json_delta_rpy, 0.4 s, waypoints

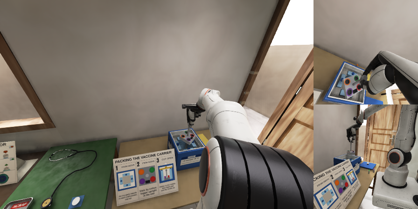R 527 -272 435, 1 -1 -100, 95 -31 1, 7, tips 21 46 176, 22 85 178, 10 64 89, -15 61 79, -31 60 72. Base. Camera 28 128 900, 84 -26 -47, -30 -96 0

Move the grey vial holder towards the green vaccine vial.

{"arm": {"position": {"x": -159.9, "y": -13.5, "z": -14.7}, "rotation": {"roll": 0.8, "pitch": 0.7, "yaw": 25.6}, "grip": 0.00, "thumb": {"thumb_x": 1.9, "thumb_y": 19.9, "thumb_z": -6.4}, "index": {"index_x": 2.9, "index_y": -18.5, "index_z": -6.2}, "middle": {"middle_x": -0.1, "middle_y": -0.4, "middle_z": 0.3}, "ring": {"ring_x": 0.1, "ring_y": -0.2, "ring_z": 0.0}, "little": {"little_x": 0.6, "little_y": -0.1, "little_z": 0.0}}, "base": {"forward": -0.2, "left": -0.1, "turn_left": 0.0}}
